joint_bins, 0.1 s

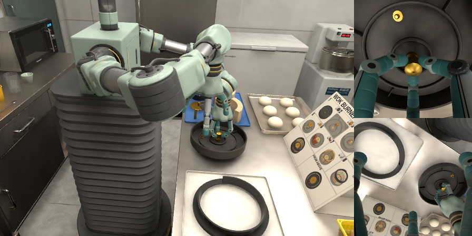R joints 109 54 -91 124 -112 118 121, 389 -243 280, 0 0 -100, 0 100 0, 142, tips 0 -82 147, 71 41 147, -71 41 147. L joints 77 11 -92 90 -135 103 145, 476 -15 57, 0 -1 -100, -12 99 -1, 21, tips 0 18 145, 16 -8 145, -17 -9 145. Torso joints 380. Base. Camera 334 -914 688, -5 85 -53, 100 7 3

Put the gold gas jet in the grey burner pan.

128 128 128 128 128 128 128 255 128 128 128 128 128 128 128 128 128 128 128 128 128 128 128 128 11 128 128 128 128 128 128 128 128 128 128 128 128 128
